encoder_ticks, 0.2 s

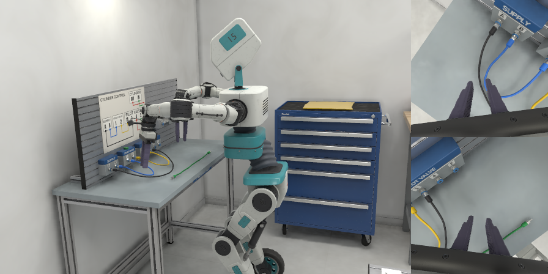R joints 98 20 -89 105 -90 98 -47, 423 -64 109, 12 -13 -98, -75 -66 -1, 31. L joints 117 63 -119 111 -91 81 -95, 457 348 82, 14 11 -98, 64 -77 0, 31. Torso joints 289. Base. Camera -382 1988 621, 30 -93 -22, -95 -30 -4
3162,2274,1030,3238,1027,3163,1511,31,3380,2768,697,3306,1017,2968,963,31,289,0,0,2048

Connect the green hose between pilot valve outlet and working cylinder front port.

3155,2310,1024,3298,1043,3173,1638,31,3387,2767,690,3361,1013,2986,1113,31,289,0,0,2048
